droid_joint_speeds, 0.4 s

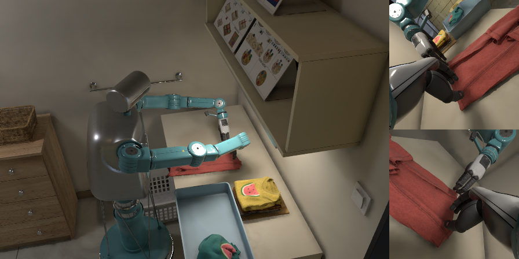R joints 86 -3 -77 24 110 -66 -71, 624 10 66, 0 5 -100, 7 100 5, 30, tips 15 24 124, 21 69 125, 4 69 125. L joints 76 24 -60 54 96 -75 -66, 606 141 66, 0 -3 -100, -8 100 -3, 30, tips 15 -24 124, 21 -69 125, 4 -69 125. Torso joints 262. Base. Camera 150 -1434 1378, 14 79 -60, 98 -20 -3

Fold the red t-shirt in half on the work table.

[-0.01, -0.08, 0.01, -0.18, -0.01, -0.01, -0.10, 0.69, 0.000, 0.000, 0.000, 0.000, 0.000, 0.000, 0.000, 0.000, 0.000, -0.02, -0.04, -0.01, -0.05, -0.03, 0.04, -0.02, 0.69, 0.000, 0.000, 0.000, 0.000, 0.000, 0.000, 0.000, 0.000, 0.000, 0.000, 0.000, 0.000, 0.000]
